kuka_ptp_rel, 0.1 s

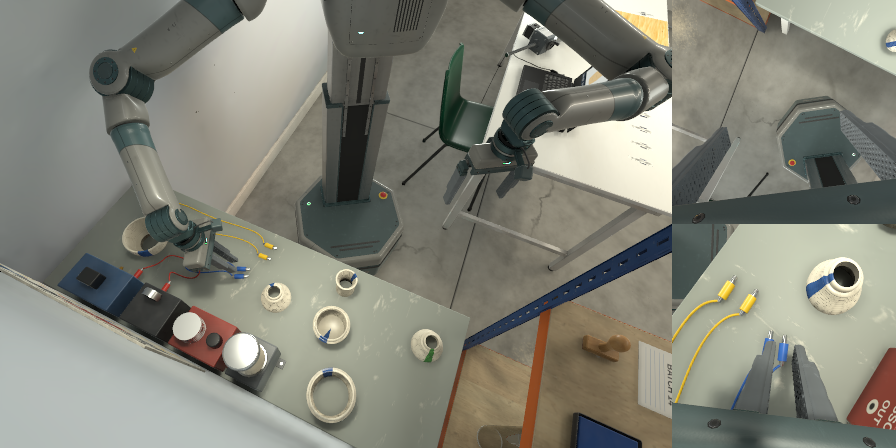R joints 27 66 -55 86 90 -58 -76, 488 -470 97, 4 34 -94, 99 -13 0, 20. L joints 74 41 -82 123 -101 95 -99, 493 169 337, 0 0 -100, 0 -100 0, 128. Torso joints 929. Base. Camera 913 -267 1034, -48 11 -87, 15 99 4

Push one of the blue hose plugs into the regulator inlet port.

R: PTP_REL {A1 -0.33, A2 -1.53, A3 -0.15, A4 -2.29, A5 -0.42, A6 0.67, A7 -0.95}
